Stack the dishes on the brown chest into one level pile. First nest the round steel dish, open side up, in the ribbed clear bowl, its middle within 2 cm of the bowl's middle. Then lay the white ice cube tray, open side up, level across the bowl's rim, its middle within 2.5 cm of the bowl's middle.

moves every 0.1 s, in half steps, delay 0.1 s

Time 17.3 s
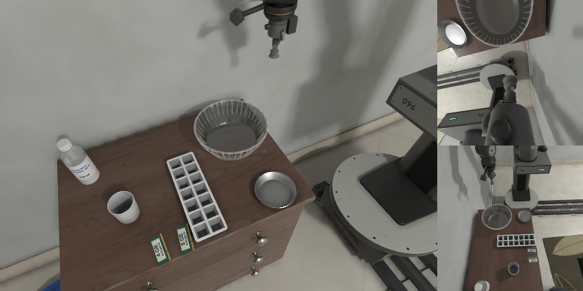C551 R530589394500600500461500592040e599488380

hold
R500506488
R500516467
R498530443
R498540422
R497548414
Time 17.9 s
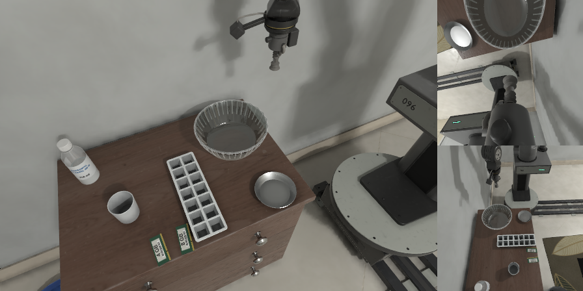C551 R530594385500600500461500592040e597489378

R497550412
R499552413
R499554413
R499556416
R496558418
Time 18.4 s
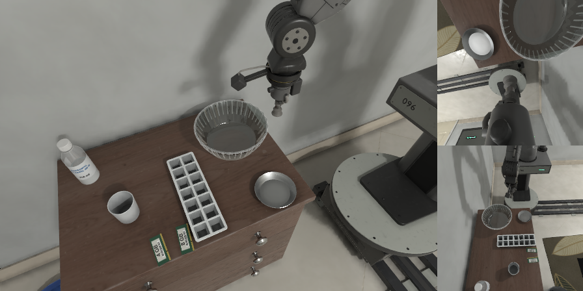C551 R529610359500600500461500592040e587496366

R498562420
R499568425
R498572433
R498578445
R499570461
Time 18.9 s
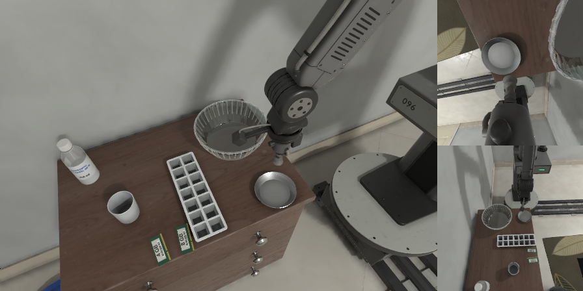C551 R529627340500600500461500592040e579506356

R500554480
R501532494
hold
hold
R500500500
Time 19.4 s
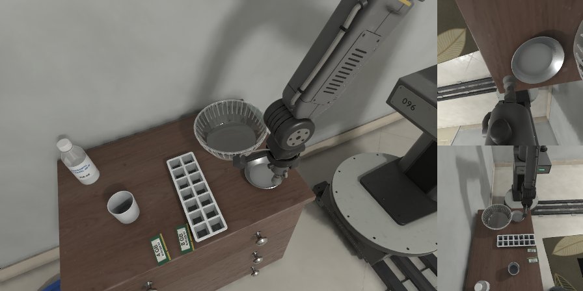C551 R529637337500600500461500592040e574514351

hold
hold
R496500509
R490500525
R482502542
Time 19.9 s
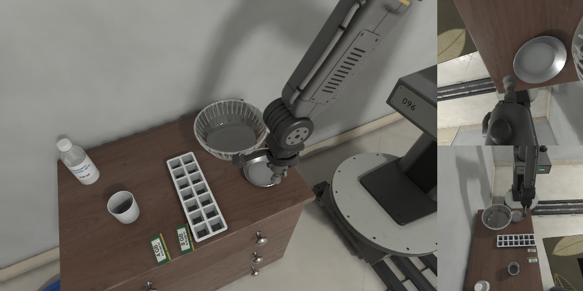C551 R528637338500600500461500592040e574514352

R478504555
R479506551
R485508536
R493508519
R497504508
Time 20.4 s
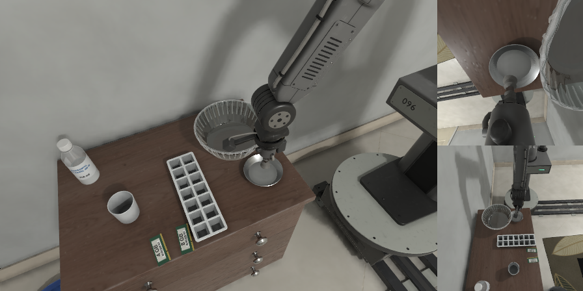C551 R523639350500600500461500592040e571516359

hold
hold
R499520504500500500460
R497540508
R497546506
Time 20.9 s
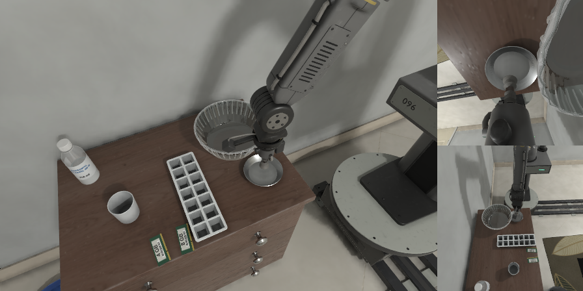C551 R523642351500600500461500592040e570518360

R500542502
R500532500
R500524500
hold
R500508500
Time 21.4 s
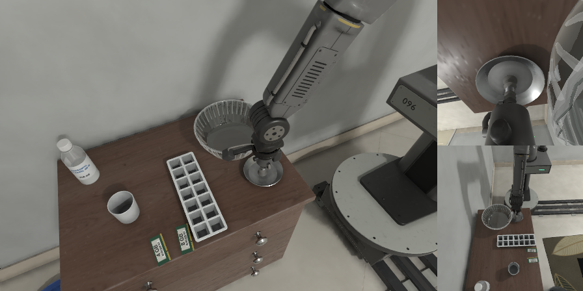C551 R522650351500600500461500592000e566526360

hold
hold
R505490493
R513470484
R519444473
R519426471
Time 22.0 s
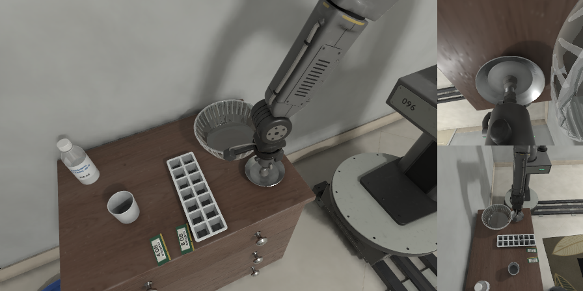C551 R524647350500600500461500592000e568523359

R505416495
R484416523
R462438552
R449464572
R443484581
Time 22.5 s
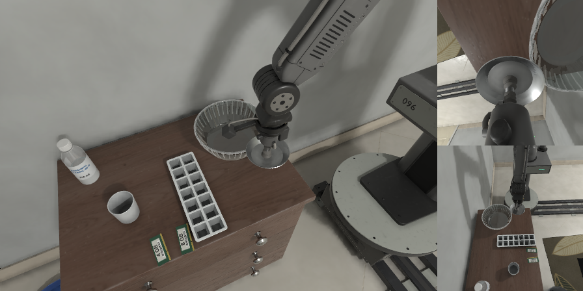C551 R521626354500600500461500592000e575510365

R441494583
R441500581
R446504576
R459506560
R473506540
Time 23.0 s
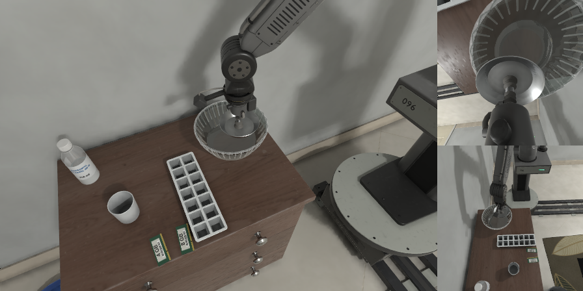C551 R505626376500600500461500592000e569518376

R486502520
hold
R500500500
hold
R500504500
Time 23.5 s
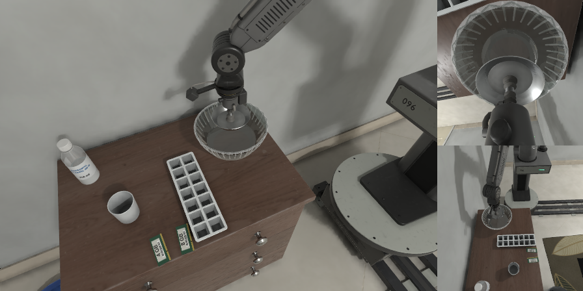C551 R502626379500600500461500592000e569520377

R500524500
R498550500
R498574498
R500584498
R500570500
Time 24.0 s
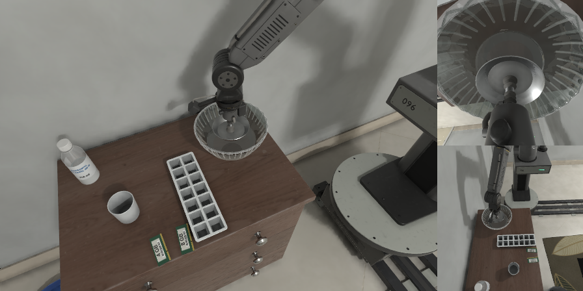C551 R502639379501600500461500592000e565527377

R500548500
R500530500
R500520500500500500530
R500508500
hold
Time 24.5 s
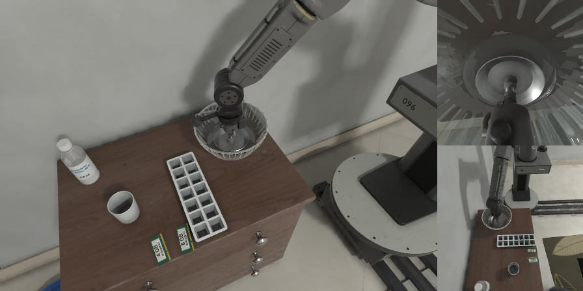C551 R502649379500600500461500592000e562536377

hold
hold
hold
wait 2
R500480500
R500454498
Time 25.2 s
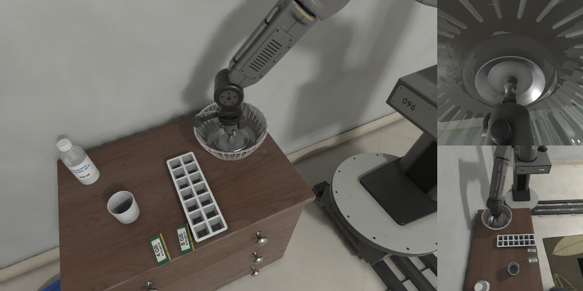C551 R502649379500600500461500592040e562536377

R494428487
R487416473
R475424449500500500500
R464444429
R458464415500500500500
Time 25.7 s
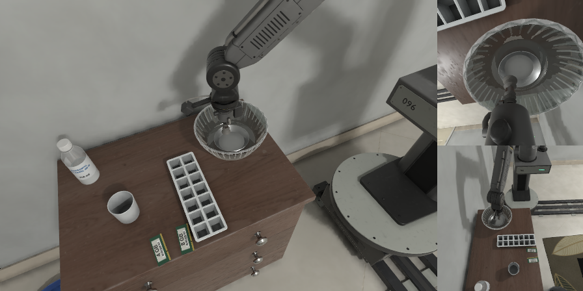C551 R498630371500600500461500592040e566525374

R455478409
R454494406500500502500
R453506408
R458526415
R464544429
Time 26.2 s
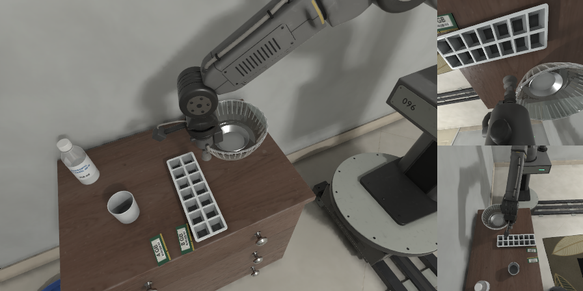C551 R486627346499600500461500592040e563535360

R478548455500500502500
R491542480
R497524495
hold
R500502502
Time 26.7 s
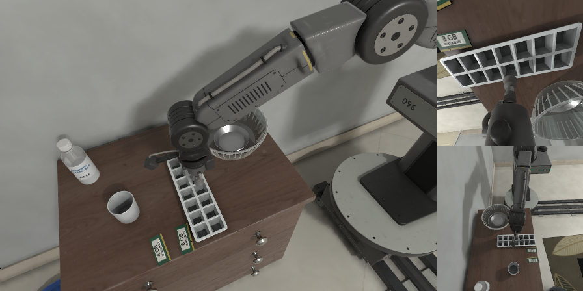C551 R482637338499600500461500592040e560552355

hold
R500504500500500500460
R500522498
R498544498
R498552500
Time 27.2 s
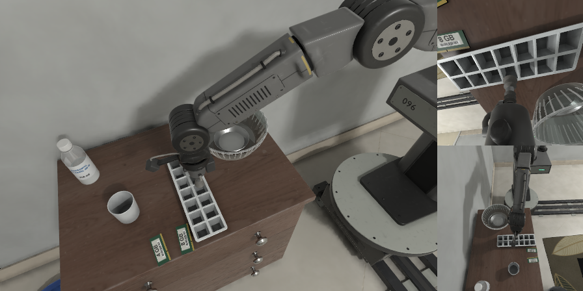C551 R482640337499600500461500592040e560554354

R500550500500500502500
R500540500
R500526500
R500512500
R500506500
